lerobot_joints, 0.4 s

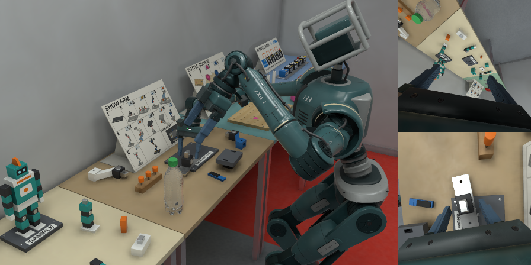R joints 75 23 -78 72 -94 74 -33, 563 -51 63, 6 34 -94, 98 -19 0, 65. L joints 120 74 -77 103 79 -107 47, 441 442 405, 52 24 -82, -42 91 0, 110. Torso joints 275. Base. Camera 245 1434 861, 16 -89 -42, -98 -18 0
{"right_j1.pos": 74.7, "right_j2.pos": 22.7, "right_j3.pos": -77.8, "right_j4.pos": 72.2, "right_j5.pos": -94.4, "right_j6.pos": 74.3, "right_j7.pos": -32.6, "right_grip.pos": 59, "left_j1.pos": 120.4, "left_j2.pos": 73.9, "left_j3.pos": -77.4, "left_j4.pos": 103.5, "left_j5.pos": 79.5, "left_j6.pos": -107.1, "left_j7.pos": 47.2, "left_grip.pos": 100, "t1.pos": 274.6, "forward.pos": 0.0, "left.pos": 0.0, "turn_left.pos": 0.0}

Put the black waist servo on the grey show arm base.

{"right_j1.pos": 73.0, "right_j2.pos": 21.1, "right_j3.pos": -79.0, "right_j4.pos": 70.5, "right_j5.pos": -96.2, "right_j6.pos": 71.9, "right_j7.pos": -32.4, "right_grip.pos": 59, "left_j1.pos": 120.4, "left_j2.pos": 73.9, "left_j3.pos": -77.4, "left_j4.pos": 103.5, "left_j5.pos": 79.5, "left_j6.pos": -107.1, "left_j7.pos": 47.2, "left_grip.pos": 100, "t1.pos": 274.6, "forward.pos": -0.1, "left.pos": 0.0, "turn_left.pos": 0.0}
